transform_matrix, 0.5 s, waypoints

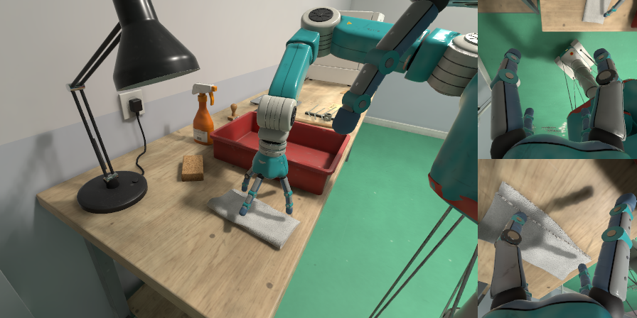R 415 -323 42, 2 5 -100, -61 79 3, 117, tips 0 -65 126, 94 0 111, 0 65 126, -94 0 111. L 418 -29 362, 0 0 -100, 0 -100 0, 126, tips 0 73 123, 73 0 123, 0 -73 123, -73 0 123. Camera 610 115 422, -23 -83 -50, -97 24 5
right matrix: -0.795 -0.606 0.021 0.415 -0.605 0.795 0.050 -0.323 -0.048 0.027 -0.999 0.042; gripper: 0.117; thumb: 0.000 -0.065 0.126; index: 0.094 0.000 0.111; middle: 0.000 0.065 0.126; ring: -0.094 0.000 0.111
left matrix: 1.000 0.000 -0.002 0.418 0.000 -1.000 0.000 -0.029 -0.002 0.000 -1.000 0.362; gripper: 0.126; thumb: 0.000 0.073 0.123; index: 0.073 0.000 0.123; middle: 0.000 -0.073 0.123; ring: -0.073 0.000 0.123

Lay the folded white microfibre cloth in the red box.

right matrix: -0.783 -0.622 -0.001 0.413 -0.622 0.783 0.006 -0.270 -0.003 0.005 -1.000 0.057; gripper: 0.108; thumb: 0.000 -0.063 0.123; index: 0.096 0.000 0.108; middle: 0.000 0.064 0.123; ring: -0.095 0.000 0.109
left matrix: 1.000 0.000 -0.001 0.418 0.000 -1.000 0.000 -0.029 -0.001 0.000 -1.000 0.362
